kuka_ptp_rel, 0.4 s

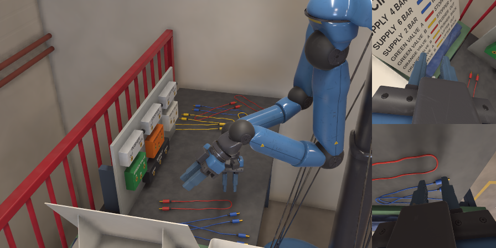R joints -43 5 81 15 -77 114, 350 107 82, -5 29 -96, -96 -28 -3, 28. L joints 29 -15 136 1 -73 -1, 428 405 336, 65 35 -67, 47 -89 -1, 28. Torso joints 831. Base. Camera 135 1353 1157, 25 -81 -53, -96 -27 -3

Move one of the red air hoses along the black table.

R: PTP_REL {A1 -1.16, A2 0.48, A3 -3.75, A4 0.31, A5 2.57, A6 0.74}
